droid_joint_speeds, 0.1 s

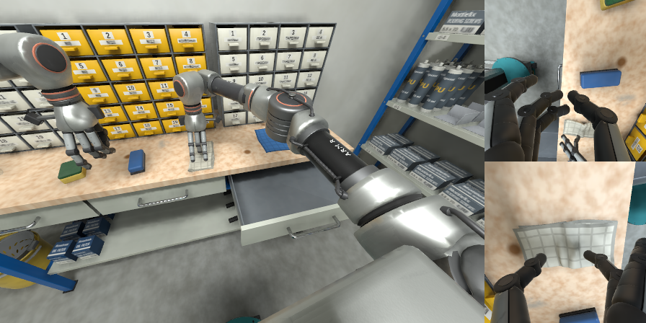R joints 96 5 -92 38 -85 93 44, 702 -56 909, 0 0 -100, -98 20 0, 59, tips 0 -40 145, 23 102 129, 0 37 147, -23 103 129. L joints 122 31 -121 71 -60 87 25, 621 224 1012, 0 1 -100, 99 -11 0, 7, tips 0 13 145, 23 -51 147, 0 -11 147, -23 2 139. Torso joints 566. Base. Camera 129 -29 1304, 70 -26 -66, -35 -94 0

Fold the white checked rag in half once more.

[-0.07, 0.01, -0.02, 0.02, -0.03, -0.07, 0.01, 0.60, 0.000, 0.029, 0.000, 0.000, 0.000, 0.000, 0.000, -0.031, 0.000, 0.000, -0.004, 0.011, 0.00, 0.00, 0.00, 0.00, 0.00, 0.00, 0.00, 0.95, 0.000, 0.000, 0.000, 0.000, 0.000, 0.000, 0.000, 0.000, 0.000, 0.000, 0.000, 0.000, 0.000, 0.000, 0.000, 0.00]
